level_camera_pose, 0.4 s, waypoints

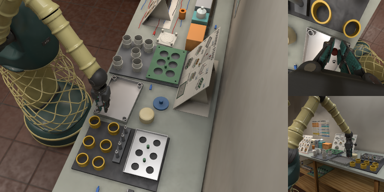R -212 1247 823, 0 100 -1, -97 0 23, 19. Camera 1354, -1 82 58, 100 1 0
R447812456500600499403500523019

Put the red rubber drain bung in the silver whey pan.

R449815472500600500405500469000
